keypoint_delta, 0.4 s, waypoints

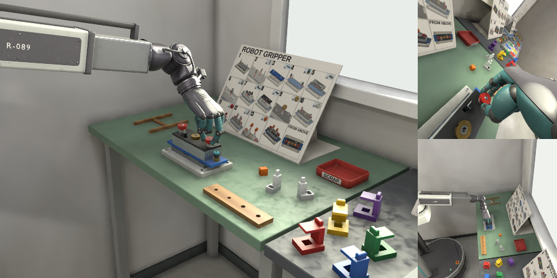R 5 437 1077, 0 100 0, 74 0 -67, 17, tips 9 30 121, 26 61 123, 6 64 123, -8 28 68, -17 30 59. Base. Camera 529, 0 38 93, 100 0 0

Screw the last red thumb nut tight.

R500497499496499503502500497t500498499i499502500m501502500r500500501l500500502
